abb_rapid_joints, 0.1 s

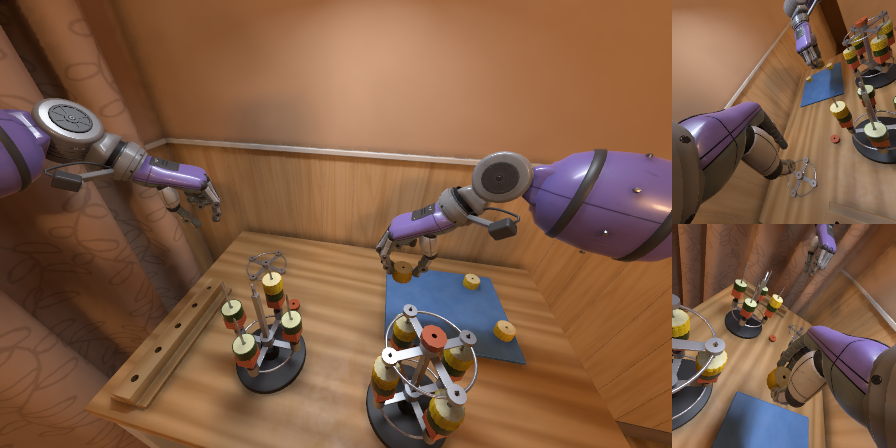R joints 100 55 -86 105 104 -58 -26, 453 -129 197, -1 0 -100, 32 95 -1, 31, tips 15 24 124, 24 69 125, 6 71 125, -10 43 56. L joints -54 120 64 82 139 -57 -63, 524 261 261, 13 -10 -99, -36 92 -14, 10, tips 15 -29 124, 15 -65 125, 7 -43 74, -10 -40 66. Torso joints 519. Base. Camera 116 0 532, 82 0 -57, 0 -100 0
T_ROB_R: MoveAbsJ [99.6,55.1,-86.4,104.5,104.2,-58.1,-26.0], vmax, fine, tool0;
T_ROB_R: g_MoveTo 31.0;
T_ROB_R: Set_thumb [15.4,24.0,123.9];
T_ROB_R: Set_index [23.9,69.4,125.1];
T_ROB_R: Set_middle [6.3,70.6,125.3];
T_ROB_R: Set_ring [-9.9,42.8,55.6];
T_ROB_L: MoveAbsJ [-54.4,120.4,64.2,81.5,138.6,-56.5,-63.4], vmax, fine, tool0;
T_ROB_L: g_MoveTo 9.6;
T_ROB_L: Set_thumb [15.0,-29.4,124.3];
T_ROB_L: Set_index [15.2,-64.7,125.5];
T_ROB_L: Set_middle [6.5,-43.3,74.0];
T_ROB_L: Set_ring [-9.8,-40.3,66.1];
Set_torso [518.8];
Set_base [0.0,0.0,0.0];

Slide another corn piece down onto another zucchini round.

T_ROB_R: MoveAbsJ [102.2,49.3,-85.1,102.2,103.7,-60.0,-21.1], vmax, fine, tool0;
T_ROB_R: g_MoveTo 16.1;
T_ROB_R: Set_thumb [16.2,32.8,122.1];
T_ROB_R: Set_index [22.7,64.3,124.1];
T_ROB_R: Set_middle [6.1,66.1,123.6];
T_ROB_R: Set_ring [-9.9,42.4,55.9];
T_ROB_L: Set_thumb [15.1,-28.6,125.0];
T_ROB_L: Set_index [15.2,-64.8,125.1];
T_ROB_L: Set_middle [6.5,-43.4,74.2];
T_ROB_L: Set_ring [-9.9,-40.3,65.5];
